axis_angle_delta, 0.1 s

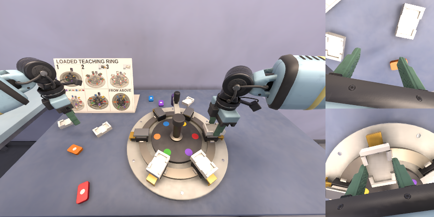R 496 -210 95, 0 1 -100, -100 -1 0, 47. L 547 392 105, -1 0 -100, -70 -71 1, 72. Base. Head 0 41. Camera 214 0 448, 75 0 -66, 0 -100 0

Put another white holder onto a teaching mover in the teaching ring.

right position: 0.0 0.0 0.0; rotation: -0.98 0.02 0.21 0.3; gripper: 3.8
left position: 2.4 5.1 -0.9; rotation: 0.11 -0.26 -0.96 2.1
base: 0.0 0.0 0.0
head: 0.1 0.0
